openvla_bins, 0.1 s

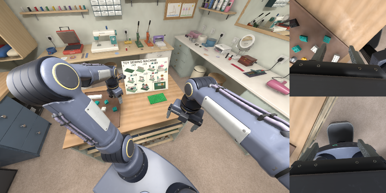R 168 123 463, 0 66 75, 82 43 -38, 110. L -189 18 679, 0 66 75, 72 52 -46, 63. Base. Camera 691, 0 -66 -75

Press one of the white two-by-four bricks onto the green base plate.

128 128 128 128 128 128 255 117 142 127 128 133 133 108 128 128 128
